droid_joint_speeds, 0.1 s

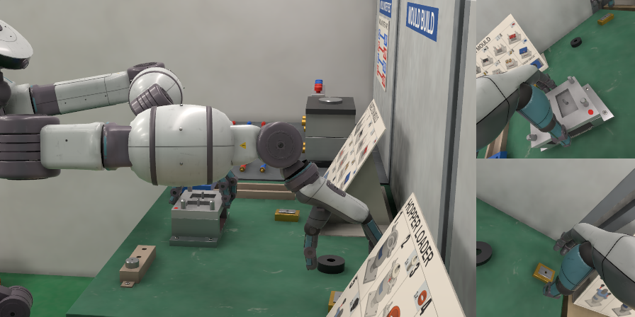R joints -31 121 66 57 90 -54 20, 928 -694 890, 0 0 -100, 94 -34 0, 86, tips 21 5 153, 33 112 155, 9 110 154. L joints 137 7 -89 100 62 -84 80, 705 -257 883, 1 1 -100, -97 26 0, 110, tips 21 10 153, 34 -121 155, 9 -121 155. Torso joints 223. Camera 597 -1798 1381, 12 96 -25, 99 -13 -1

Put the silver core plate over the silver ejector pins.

[-0.13, -0.04, 0.00, 0.06, -0.05, 0.13, 0.06, 0.43, 0.000, 0.032, 0.000, 0.000, -0.033, 0.001, 0.000, -0.032, 0.000, 0.06, 0.00, 0.08, -0.02, 0.08, -0.06, -0.05, 0.05, -0.001, 0.011, -0.010, 0.000, 0.000, 0.000, 0.000, -0.011, 0.000, 0.001]
